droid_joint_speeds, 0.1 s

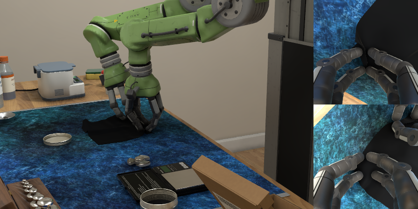R joints 35 -23 45 54 142 120 57, 280 -321 22, -26 24 -93, 68 73 0, 2, tips 18 -10 146, 18 9 147, -18 18 147, -18 -13 146. L joints -60 16 6 57 161 92 -12, 273 -213 19, -10 -11 -99, 74 -68 0, 8, tips 19 11 147, 18 -13 147, -18 -8 147, -18 8 147. Torso joints 825. Camera 707 982 439, -35 -90 -28, -93 37 -2

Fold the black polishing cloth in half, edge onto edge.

[0.00, 0.00, 0.00, 0.00, 0.00, 0.00, 0.00, 1.00, 0.000, 0.012, 0.000, 0.000, -0.019, 0.000, 0.000, 0.000, 0.000, 0.000, 0.011, 0.000, 0.00, 0.00, 0.00, 0.00, 0.00, 0.00, 0.00, 1.00, -0.001, -0.014, -0.003, 0.000, 0.014, 0.002, 0.000, 0.017, -0.003, 0.000, -0.017, -0.003, 0.000]
